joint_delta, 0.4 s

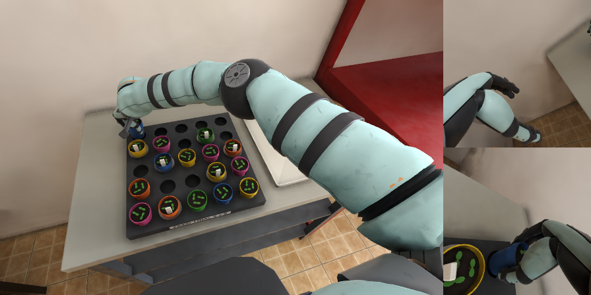R joints 98 8 -110 47 99 -35 34, 616 96 70, 13 -12 -98, 73 68 1, 36, tips 13 10 105, 18 58 106, 3 61 104. L joints 40 94 -19 128 100 -97 94, 428 351 262, 0 0 -100, -97 -26 0, 68, tips 13 1 105, 18 -80 106, 3 -80 106. Torso joints 294. Base. Head -18 48. Camera 107 -21 555, 58 -21 -79, -31 -95 3

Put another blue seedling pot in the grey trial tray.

R495496498497494503503485t501514498i499492498m500493498 L499500500500500501500501t500500500i500500500m500500500 B500500500
